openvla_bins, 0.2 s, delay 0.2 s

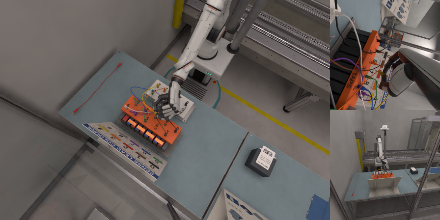R -54 21 955, -84 50 20, 43 85 -31, 0, tips 25 51 155, 28 77 157, 9 64 89, -14 61 79, -31 60 72. Base. Camera 1113, 5 -35 -94

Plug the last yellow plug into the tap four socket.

128 128 128 128 128 128 0 127 124 130 127 132 130 128 128 127 128 129 127 128 128 128 128 128 128
